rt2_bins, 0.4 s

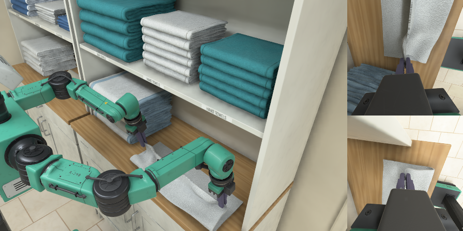R 494 -552 74, 21 -1 -98, -98 -4 -21, 4. L 499 -126 77, 26 0 -96, -95 -17 -26, 4. Camera -37 -865 810, 58 60 -55, 72 -69 0

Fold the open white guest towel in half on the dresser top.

0 147 127 105 132 118 127 245 149 127 104 138 116 130 243
